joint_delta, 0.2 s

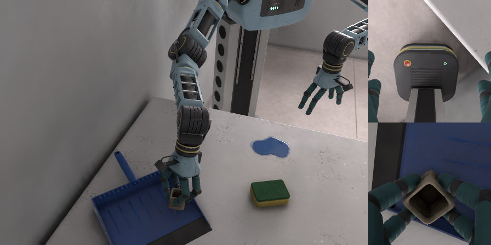R joints 43 48 -19 48 -144 76 -33, 545 -618 54, 20 -28 -94, -96 -27 -12, 16, tips 19 -16 130, 19 16 130, -19 18 131, -19 -18 131. L joints 77 14 -92 95 -103 86 -9, 411 -20 82, 0 0 -100, 0 -100 0, 112, tips 19 66 131, 19 -66 131, -19 -66 131, -19 66 131. Torso joints 604. Camera 1074 -856 789, -69 33 -64, 43 90 0

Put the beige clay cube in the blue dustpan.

R497489488472500462500485t499507498i500485494m500486495r500516494 L500500500500500500500500
